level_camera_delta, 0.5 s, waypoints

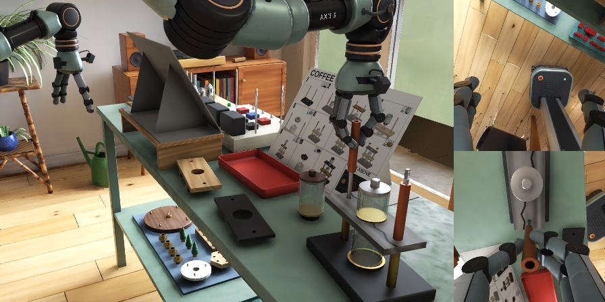R 236 285 811, 0 100 0, -96 0 -28, 3, tips 0 -14 145, 12 9 146, -12 4 146. L -429 332 1255, 0 100 0, 77 0 -63, 126, tips 0 75 145, 12 -74 147, -12 -74 147. Base. Camera 525, 0 36 93, 100 0 0

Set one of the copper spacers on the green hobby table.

R499459500500501500497t500512495i500489495m500493496 L500500500500500500500 B499500500
